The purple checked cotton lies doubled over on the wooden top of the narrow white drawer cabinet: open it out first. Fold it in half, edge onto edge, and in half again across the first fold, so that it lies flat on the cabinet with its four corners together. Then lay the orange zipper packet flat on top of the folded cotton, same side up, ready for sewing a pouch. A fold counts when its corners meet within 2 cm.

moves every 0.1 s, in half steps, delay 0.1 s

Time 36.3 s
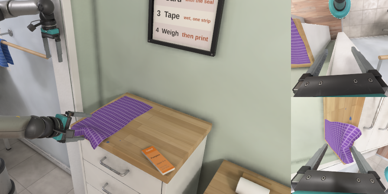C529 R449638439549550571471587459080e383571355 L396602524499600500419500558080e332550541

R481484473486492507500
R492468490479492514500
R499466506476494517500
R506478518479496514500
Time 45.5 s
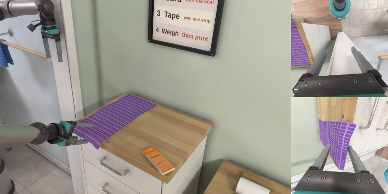C529 R451647443550550570470586459058e385580357 L396602524499600500419500558080e332550541

hold
hold
hold
R497490495500500500460
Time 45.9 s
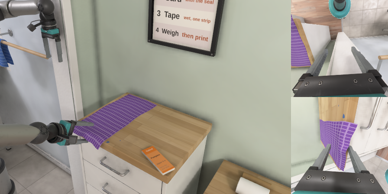C529 R451647443550550570471587459058e384581357 L396602524499600500419500558080e332550541

R495482493500498500460
R493482494500498500460
R495486495500500500460
R495494493498500502464
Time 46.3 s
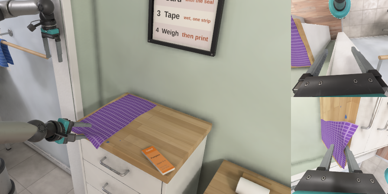C529 R450644442550550571471586459031e384578356 L396602524499600500419500558080e332550541

R495502495498500502500
R497508497498500502500
R497508495495500503500
R500502498495500505500
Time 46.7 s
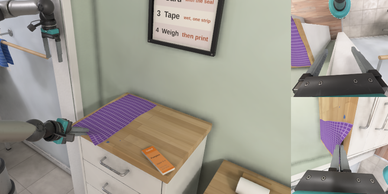C529 R449644441549552569470585457002e383576355 L396602524499600500419500558080e332550541

R502496502495500505500e508490500
R501496504495500503500e502496498
Re502500500
R500500500
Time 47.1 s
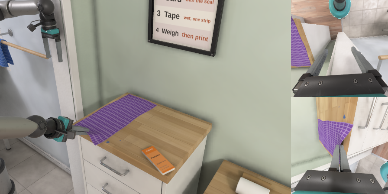C529 R449644441548556567467583454002e385574356 L396602524499600500419500558080e332550541

hold
R500498500498500502500
R505486505483502511500
R511476513469502522500
